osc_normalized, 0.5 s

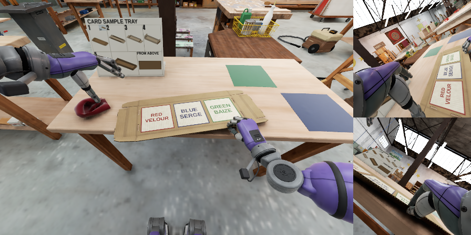R 453 -207 866, 66 15 -73, 71 16 68, 0, tips 15 40 125, 19 52 124, 5 53 125, -12 52 121. L 471 230 1042, 28 -20 -94, -77 54 -34, 93, tips 15 8 124, 21 -99 126, 4 -102 126, -13 -102 122. Base. Camera 172 3 1272, 62 3 -79, 4 -100 0

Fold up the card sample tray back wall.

[0.004, -0.012, -0.003, -0.001, -0.005, -0.055, 1.00, 0.000, 0.000, 0.000, 0.000, 0.011, 0.005, 0.000, 0.000, 0.000, 0.000, 0.000, 0.000, 0.000, 0.000, 0.000, 0.000, 0.000, 0.000, -0.94, 0.000, 0.000, 0.000, 0.000, 0.000, 0.000, 0.000, 0.000, 0.000, 0.000, 0.000, 0.000, 0.000, 0.000, 0.000]
